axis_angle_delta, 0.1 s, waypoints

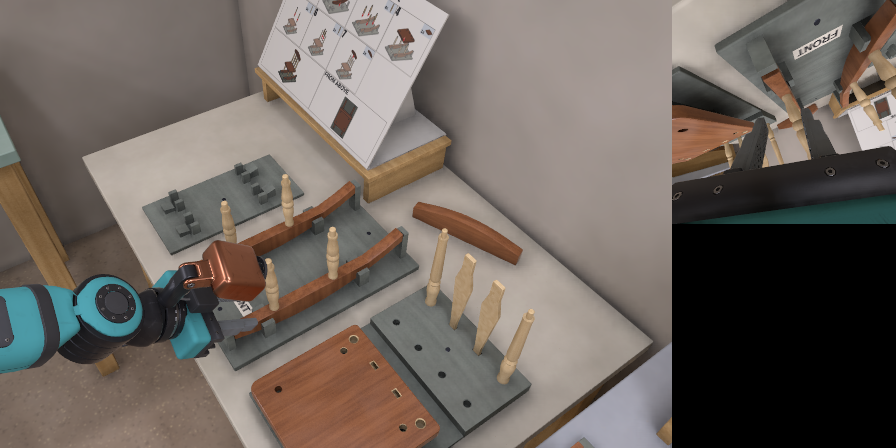R 719 -282 801, 71 -34 -62, 57 79 21, 40. Base. Camera 337 -621 1514, 61 30 -73, 44 -90 0

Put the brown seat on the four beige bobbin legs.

position: -2.2 -1.0 0.1; rotation: 0.74 -0.61 -0.26 11.4
base: 0.0 0.0 0.0
